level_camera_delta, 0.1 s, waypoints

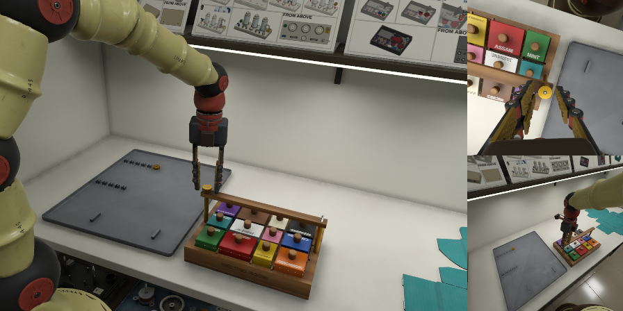R -39 506 841, 0 100 1, -100 0 3, 38. Base. Camera 1545, 3 45 89, 100 -6 0

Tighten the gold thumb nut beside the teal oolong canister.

R499499500500499500462 B500500500
